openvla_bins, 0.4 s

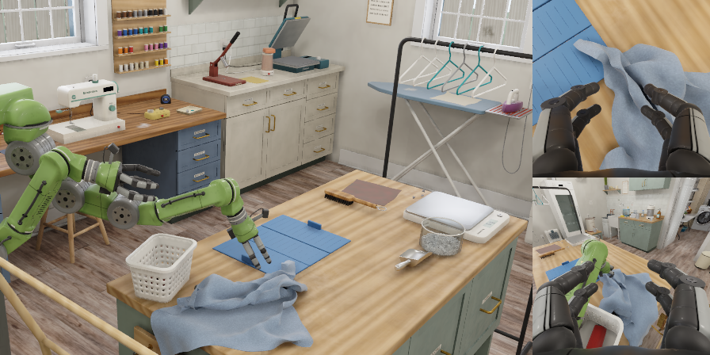R -307 21 1673, 95 23 20, 11 36 -93, 74, tips 18 -45 147, 18 45 146, -18 45 146, -18 -45 146. L -20 244 1916, 41 80 44, 25 36 -90, 62, tips 18 39 146, 18 -39 146, -18 -39 146, -18 39 146. Camera 1924, 5 -93 -36

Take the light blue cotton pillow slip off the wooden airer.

128 128 128 128 128 128 151 128 128 128 128 128 128 128 128 128 128 128 128 128 129 129 128 128 128 120 128 126 128 128 130 128 128 130 128 128 125 128
